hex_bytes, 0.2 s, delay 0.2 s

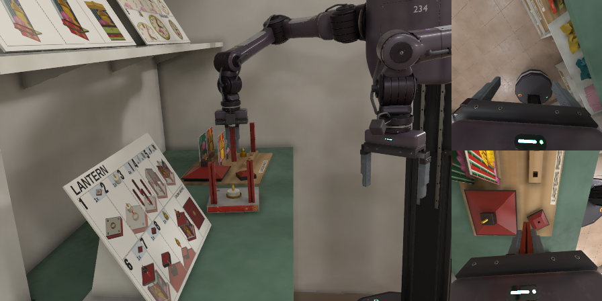R 3 348 1462, 0 100 0, 99 0 -12, 18. L 335 319 860, 0 100 0, -68 0 73, 110. Base. Camera 479, -2 25 97, 100 7 0

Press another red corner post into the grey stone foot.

5A577380F8078007E2FFF800800800800800800000800800800
